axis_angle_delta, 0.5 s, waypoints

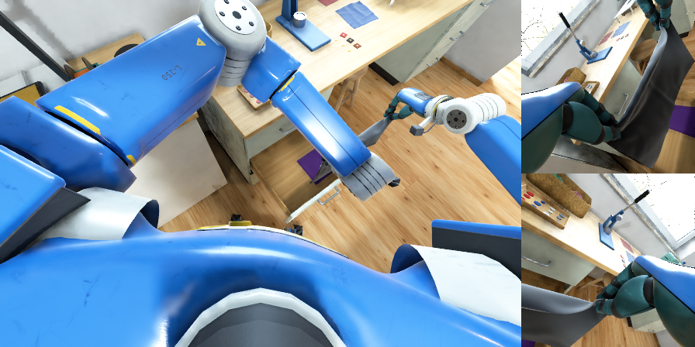R 575 -327 889, 16 6 -98, 92 35 17, 0, tips 15 38 126, 21 51 126, 4 49 125. L 387 -143 888, 9 2 -100, -97 -23 -9, 0, tips 14 -38 126, 21 -50 126, 5 -51 126. Base. Camera 108 6 1414, 35 6 -93, 17 -99 0

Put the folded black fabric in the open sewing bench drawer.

right position: 0.0 0.0 -12.5; thumb: 0.2 1.9 -0.7; index: -0.1 -1.2 -0.5; middle: 0.0 -0.4 -0.2
left position: -0.1 0.0 -12.5; thumb: 0.3 -1.8 -0.7; index: -0.1 1.1 -0.4; middle: 0.0 0.5 -0.2
base: 0.0 0.0 0.0
